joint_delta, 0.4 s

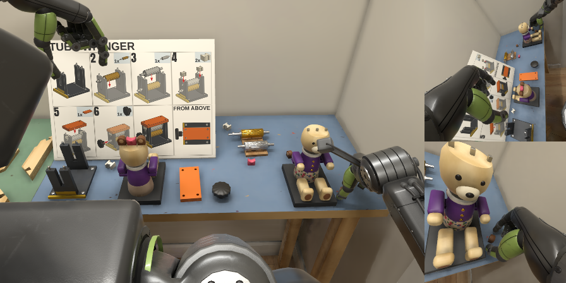R joints 131 116 -124 119 56 -63 46, 369 -524 21, 17 10 -98, 83 -55 8, 18, tips 15 24 124, 15 70 125, 6 43 75, -10 40 66, -21 39 59. L joints 136 31 -94 100 121 -66 18, 389 1 321, 0 0 -100, -57 82 0, 43, tips 15 -7 124, 15 -86 125, 6 -43 74, -10 -41 65, -21 -39 60. Torso joints 283. Camera -109 -205 546, 78 -3 -62, -4 -100 0

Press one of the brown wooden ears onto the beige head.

R499500497499498504501494t500506499i501494499m500500498r500500498l500500499 L500500500500500500500501t500501500i500499500m500500500r500500500l500500500
